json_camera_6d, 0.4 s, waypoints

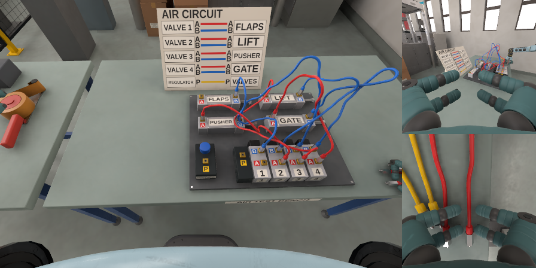R 642 164 608, 8 54 84, -3 84 -54, 19, tips 19 -18 108, 19 17 107, -19 16 106, -19 -17 106. L -424 -91 401, 87 -41 27, 49 73 -48, 26, tips 19 21 109, 19 -21 109, -19 -21 109, -19 21 109. Base. Head 0 57. Camera 1411, 0 -54 -84
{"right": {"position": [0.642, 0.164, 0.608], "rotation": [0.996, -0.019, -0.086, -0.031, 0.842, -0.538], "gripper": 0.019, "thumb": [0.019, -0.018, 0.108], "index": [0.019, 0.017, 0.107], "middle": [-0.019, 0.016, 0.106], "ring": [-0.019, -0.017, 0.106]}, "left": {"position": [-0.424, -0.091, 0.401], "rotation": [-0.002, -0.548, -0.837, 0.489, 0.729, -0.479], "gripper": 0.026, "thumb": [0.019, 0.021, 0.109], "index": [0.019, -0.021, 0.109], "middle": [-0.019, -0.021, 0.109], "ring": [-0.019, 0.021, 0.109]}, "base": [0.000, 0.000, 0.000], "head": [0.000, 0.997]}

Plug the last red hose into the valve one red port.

{"right": {"position": [0.642, 0.168, 0.612], "rotation": [0.996, -0.021, -0.089, -0.031, 0.839, -0.543], "gripper": 0.020, "thumb": [0.019, -0.018, 0.108], "index": [0.019, 0.019, 0.109], "middle": [-0.019, 0.020, 0.110], "ring": [-0.019, -0.021, 0.111]}, "left": {"position": [-0.422, -0.092, 0.402], "rotation": [-0.002, -0.548, -0.836, 0.489, 0.729, -0.479], "gripper": 0.026, "thumb": [0.019, 0.020, 0.109], "index": [0.019, -0.022, 0.109], "middle": [-0.019, -0.022, 0.109], "ring": [-0.019, 0.022, 0.109]}, "base": [0.000, 0.000, 0.000], "head": [-0.002, 0.996]}
